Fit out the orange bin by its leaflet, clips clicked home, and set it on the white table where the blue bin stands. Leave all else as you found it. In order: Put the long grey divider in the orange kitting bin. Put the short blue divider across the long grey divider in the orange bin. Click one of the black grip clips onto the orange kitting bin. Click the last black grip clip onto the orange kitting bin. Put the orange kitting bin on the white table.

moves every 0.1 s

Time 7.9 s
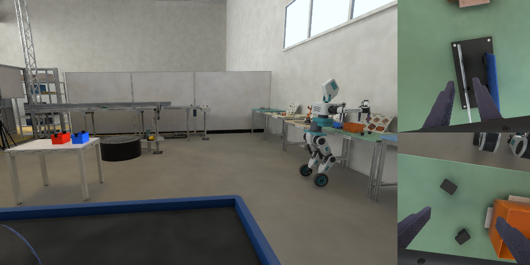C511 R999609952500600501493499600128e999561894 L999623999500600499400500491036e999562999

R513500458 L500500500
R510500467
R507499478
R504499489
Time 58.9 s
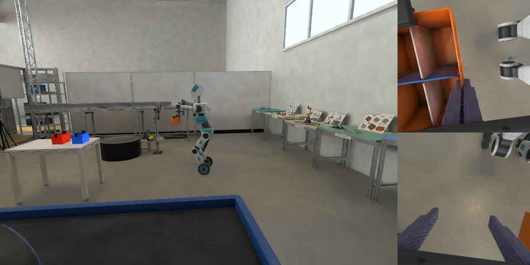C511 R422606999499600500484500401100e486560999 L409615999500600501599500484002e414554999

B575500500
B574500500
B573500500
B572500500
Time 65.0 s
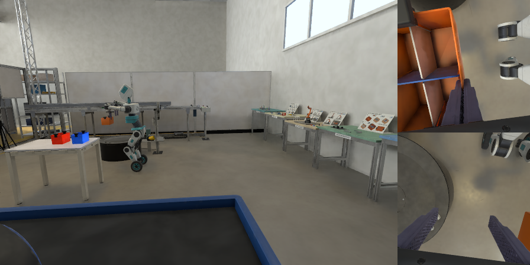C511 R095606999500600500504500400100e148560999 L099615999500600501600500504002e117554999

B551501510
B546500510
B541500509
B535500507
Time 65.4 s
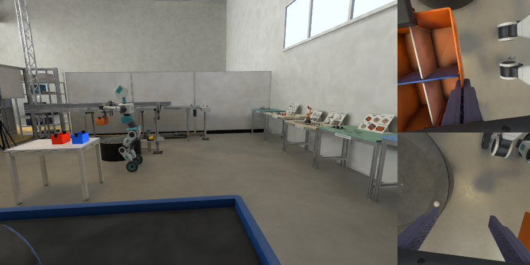C511 R068606999500600500508500400100e124560999 L075615999500600501600500508002e098554999

B530500506
B524500505
B518500504
B511500502
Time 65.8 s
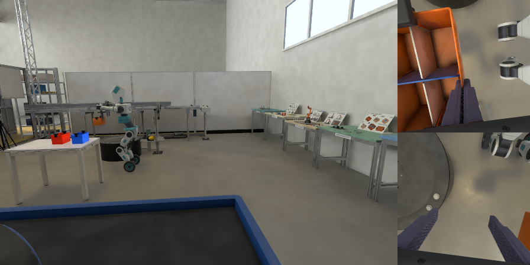C511 R056606999500600500509500400100e111560999 L064615999500600501600500509002e088554999

B505500501
B503500500
B507500500
B514500500
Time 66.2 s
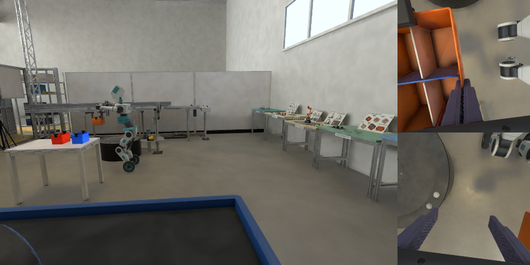C511 R054606999499600500510500400100e108560999 L062615999500600501600500510002e086554999

B521500501
B527500501
B532500501
B537500501
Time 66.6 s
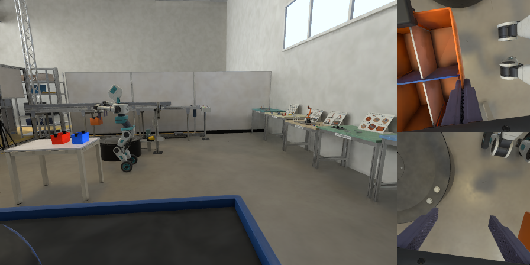C511 R043606999499600500510500400100e097560999 L051615999500600501600500510002e075554999

B543500501
B548500501
B552500501
B556500501
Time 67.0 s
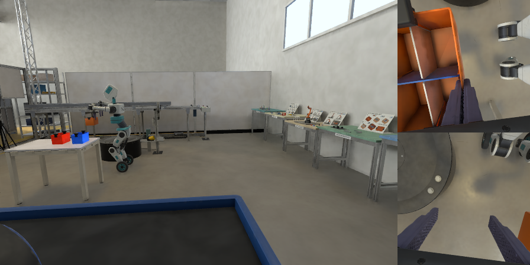C511 R022606999499600500510500401100e076560999 L030615999500600501599500510002e055554999

B560500501
B563500501
B566501501
B568501501
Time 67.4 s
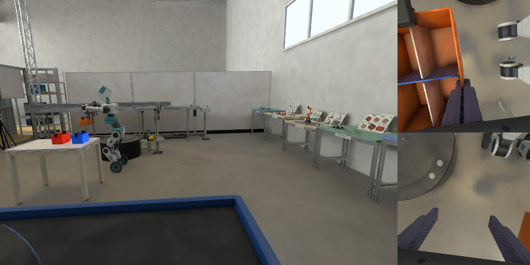C511 R000606999499600499510500401100e048560999 L002615999500600501599500510002e027554999

B570500501
B571500501
B572500502
B572500502
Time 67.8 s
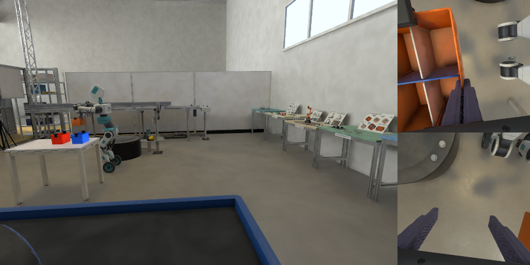C511 R000606999500600499511500401100e016560999 L000615999500600501599500511002e000554999

B572500501
B571500501
B569500501
B567500502
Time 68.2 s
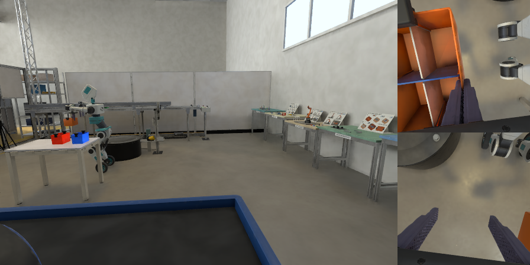C511 R000606999500600500511500401100e000560999 L000615999500600501599500511002e000554999

B565500502
B562500501
B558500501
B554500501
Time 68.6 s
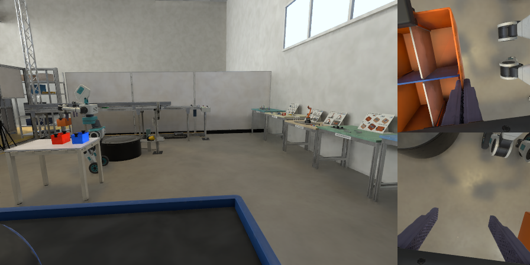C511 R000606999500600500512500401100e000560999 L000615999500600501599500512002e000554999

B550500501
B546500501
B541500501
B535500500
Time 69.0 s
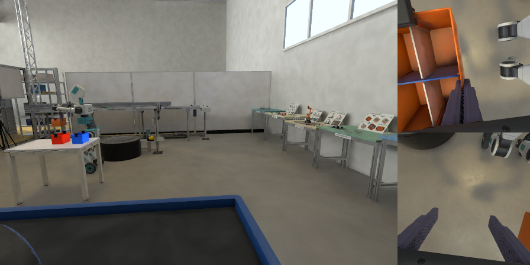C511 R000606999500600500512500401100e000560999 L000615999500600501599500512002e000554999

B530500500
B524500501
B518500501
B512500500
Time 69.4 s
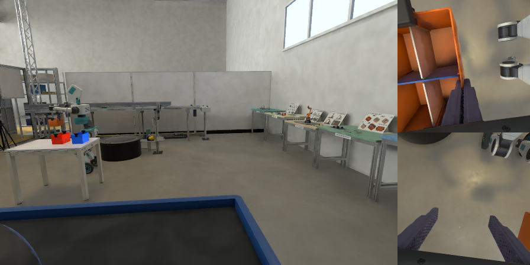C511 R000606999500600500512500401100e000560999 L000615999500600501599500512002e000554999

hold
B502500502
B502500507
B505500514
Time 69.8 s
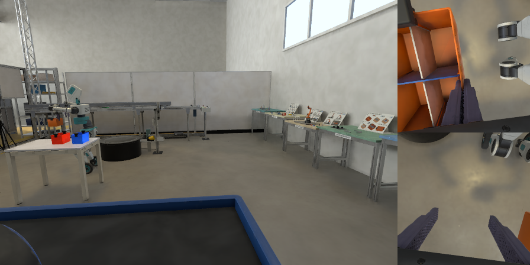C511 R000606999500600499513500401100e000560999 L000615999500600501599500513002e000554999

B508500522
B511500528
R500500499 B513501534
L500498499 B516501540
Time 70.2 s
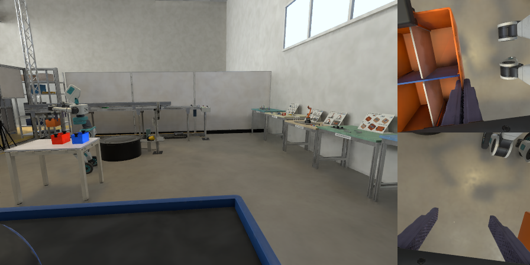C511 R000606999500600499521499402100e000560999 L000615999500600501598500521002e000554999

B518501546
R499500499 B519501552
B521501557
B523501561
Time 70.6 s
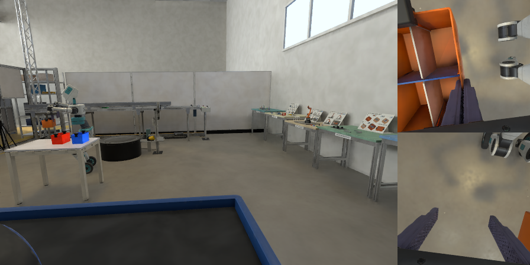C511 R000606999500600499534499406100e000560999 L000615999500600501594500534002e000554999

B525501565
B526502570
L500499499 B527502574
B528502576
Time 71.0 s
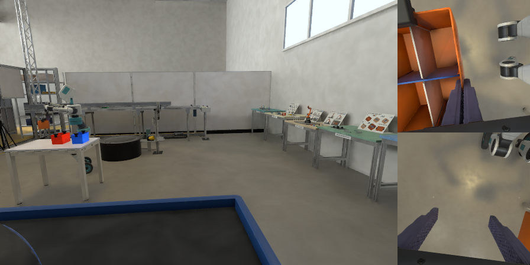C511 R000606999500600499555499417100e000560999 L000615999500600501583500555002e000554999

B529502578
B530502580
B530502582
B531502583
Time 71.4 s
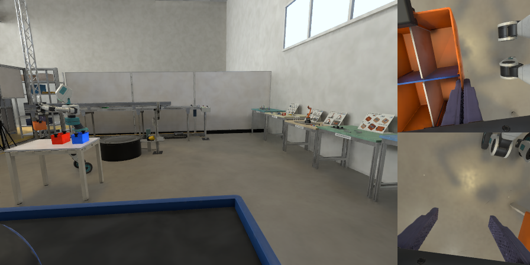C511 R000606999500600500574499433100e000560999 L000615999499600501567500574002e000554999

B531503583
B531503583
B530502582
R501499500 B530502580
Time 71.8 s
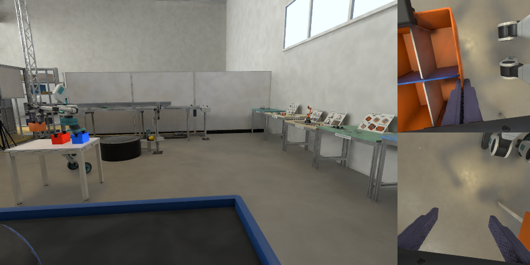C511 R000606999500600500589500454100e000560999 L000615999499600501546500589002e000554999

B529502578
B528502576
B527502573
B526502569
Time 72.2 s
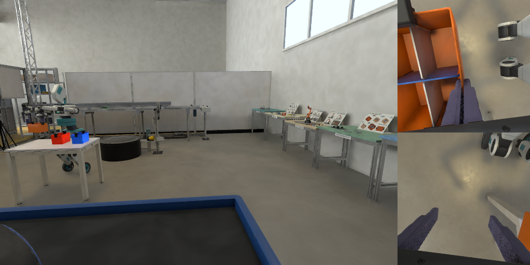C511 R000606999500600500597500476100e000560999 L000615999499600500524500597002e000554999

B524501565
B522501561
B521501556
R500500501 B519501550
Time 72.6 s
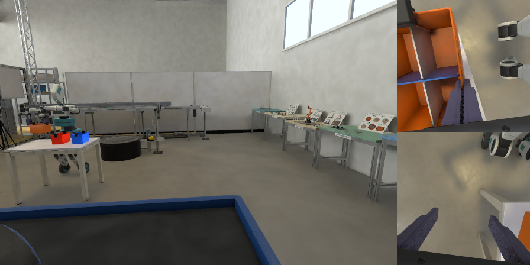C511 R000606999500600500600500494100e000560999 L000615999499600500505500600002e003554999

L499499500 B517501545
R499500501 B515501539
B512500533
B510500527
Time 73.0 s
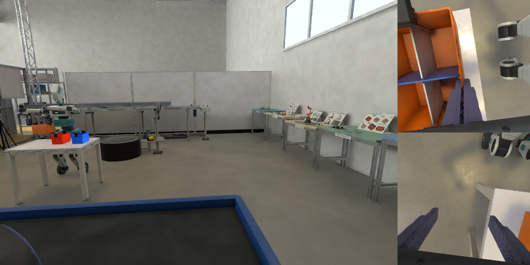C511 R000606996500600500600500507100e000560999 L000615999499600500493500600002e013554999

L499498500 B507500521
B505500514
R499500501 L499498500
hold
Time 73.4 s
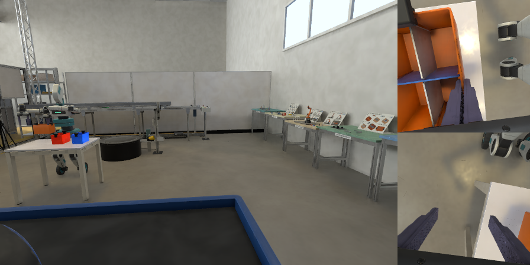C511 R000606990500600500599500511100e000560999 L000615999499600500489500599002e017554999

hold
hold
hold
L502508492
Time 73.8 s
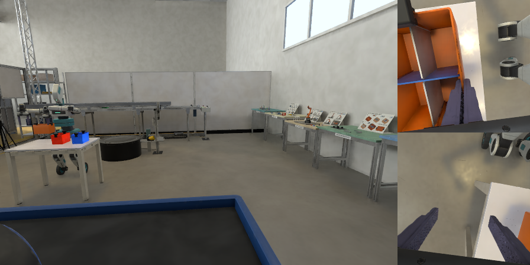C511 R000606990500600500599500511100e000560999 L000615999499600500489500599002e017554999

L504518485499501500500
L506528481
L505536482499501500500
L503538487
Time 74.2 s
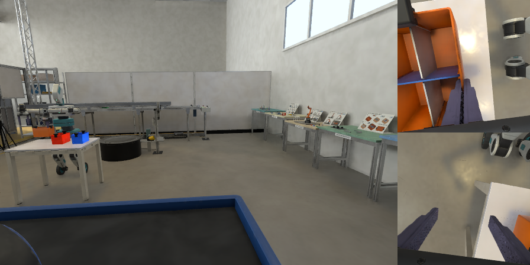C511 R000606990500600500599500511100e000560999 L000627992499600501490499600002e016561999

L501537494498501500500
L500533498
L500529500
L500521500
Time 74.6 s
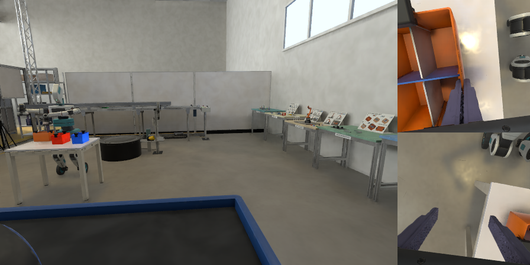C511 R000606990500600500599500511100e000560999 L000643991500600500491500600002e016569999

L499513500
L500506500
hold
hold
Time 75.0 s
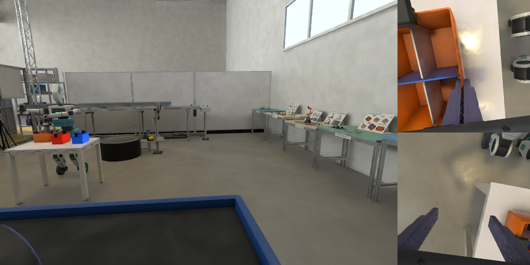C511 R000606990500600499599500511100e000560999 L000645991499600500491500600002e016570999

hold
L500504500
L500504500500500500526
L500503500
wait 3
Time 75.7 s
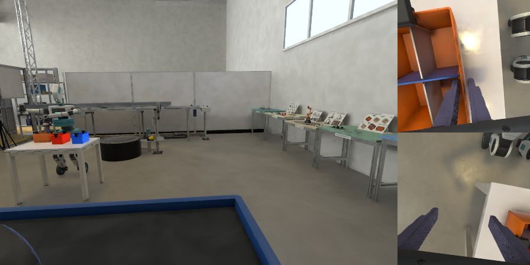C511 R000606990500600500599500511100e000560999 L000646990499600500491500600028e016570999

L500500501
L500498501
L500490500
L500480500
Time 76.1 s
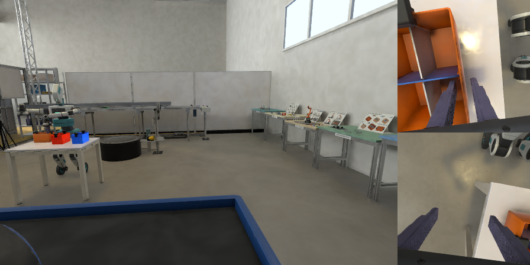C511 R000606990500600500599500511100e000560999 L000644991499600500491500600028e016569999

L500470501
L499463502500500500509
L499460507
L499462514501500500524
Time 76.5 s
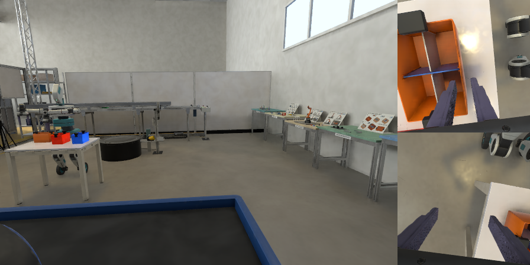C511 R000606990500600500599500511100e000560999 L000629992499600499491501600028e017562999

L499467521
L499473524500500500521
L498479521
L499486514
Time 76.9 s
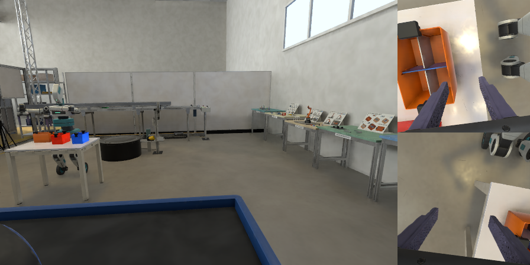C511 R000606990501600500599500511100e000560999 L000616999499600499491501600060e019555999

L500493507
hold
hold
hold
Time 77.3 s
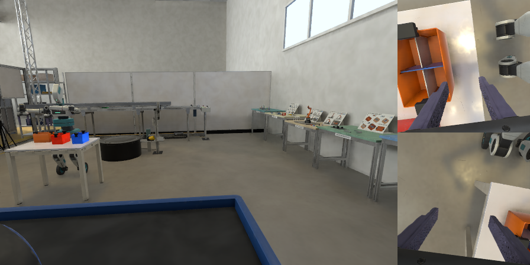C511 R000606990500600500599500511100e000560999 L000614999499600499491501600060e019554999

hold
hold
hold
hold
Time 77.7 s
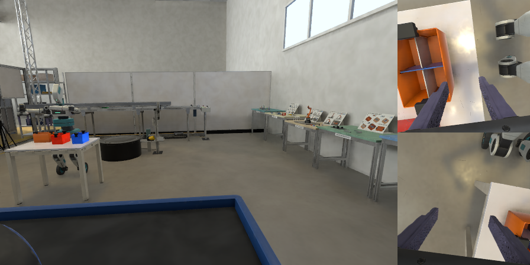C511 R000606990500600500599500511100e000560999 L000614999499600500491500600060e019554999

hold
hold
hold
hold
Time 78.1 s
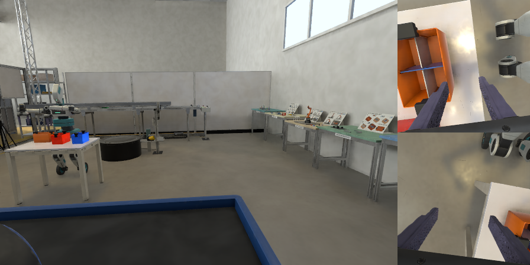C511 R000606990500600500599500511100e000560999 L000615999499600500491500600060e019554999

done
